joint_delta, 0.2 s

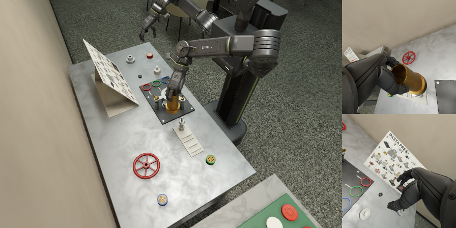R joints 147 77 -119 125 88 -80 49, 438 -298 292, 0 0 -100, 100 -1 0, 58, tips 12 4 105, 20 75 106, 5 75 106, -8 34 55, -18 33 50. L joints 143 22 -131 107 96 -74 107, 517 129 262, 0 1 -100, -81 -58 -1, 48, tips 11 -10 104, 21 -70 106, 5 -70 106, -9 -36 47, -18 -35 43. Torso joints 591. Base. Camera 816 653 916, -29 -53 -80, -88 48 0

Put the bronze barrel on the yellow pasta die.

R501501500500500500500501i500500500m500500500r500500500l500500500 L520395507462596480578485t505459486i497521496m500520495r500501500l500500500 B500500500
